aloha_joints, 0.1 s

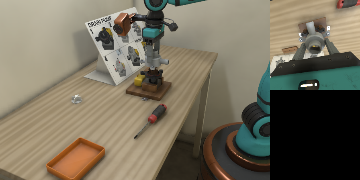R joints -8 -8 108 0 80 26, 566 75 158, 0 0 -100, 31 95 0, 65. Camera 508 1040 526, 12 -87 -48, -99 -13 0
[-0.148, -0.141, 1.889, -0.002, 1.393, 0.459, 0.59]

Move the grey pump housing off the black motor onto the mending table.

[-0.207, -0.102, 1.806, -0.001, 1.439, 0.518, 0.50]
